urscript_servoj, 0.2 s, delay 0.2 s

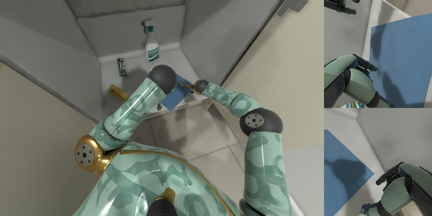R joints 108 -11 43 61 92 38 -87, 521 54 82, 3 21 -98, 99 -12 0, 30, tips 13 10 104, 13 69 106, 5 37 62. L joints 119 -20 -17 110 -8 37 -15, 476 219 39, 29 49 -82, -86 50 0, 59, tips 13 10 103, 13 -87 104, 5 -37 63. Torso joints 22. Camera 112 31 576, 42 22 -88, 47 -89 0
servoj([1.8844, -0.1979, 0.7583, 1.0652, 1.5978, 0.6680, -1.5185]) # right
rq_move(159) # right
set_thumb([0.013, 0.010, 0.104]) # right
set_index([0.013, 0.069, 0.106]) # right
set_middle([0.005, 0.037, 0.062]) # right
servoj([2.0763, -0.3432, -0.2993, 1.9137, -0.1341, 0.6500, -0.2557]) # left
rq_move(67) # left
set_thumb([0.013, 0.010, 0.103]) # left
set_index([0.013, -0.087, 0.104]) # left
set_middle([0.005, -0.037, 0.063]) # left
set_torso([0.022])

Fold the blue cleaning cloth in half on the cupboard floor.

servoj([1.8915, -0.2229, 0.7560, 1.0696, 1.5724, 0.6456, -1.3820]) # right
set_index([0.013, 0.069, 0.105]) # right
servoj([2.1184, -0.1697, -0.2728, 1.7349, -0.1852, 0.4315, -0.2906]) # left
rq_move(140) # left
set_thumb([0.013, -0.007, 0.105]) # left
set_index([0.013, -0.074, 0.105]) # left
